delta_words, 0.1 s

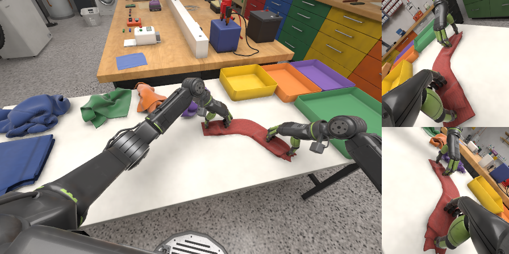R 345 530 361, -1 100 0, -64 -1 77, 69, tips 15 4 124, 21 88 126, 5 88 125, -12 85 122, -28 87 110. L 113 530 467, 0 100 0, -100 0 -10, 69, tips 15 -3 124, 21 -87 125, 4 -87 125, -13 -85 122, -27 -87 109. Base. Head 11 49. Camera 547, 0 76 65, 100 0 0

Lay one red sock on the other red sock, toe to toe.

R right 3 down 2 near 2 tipaway 0 open 13t501494500i500508499m500508500r500504500l500504499 L left 3 down 1 tipaway 0 open 6t500499501i500494500m500493501r500496500l500496499
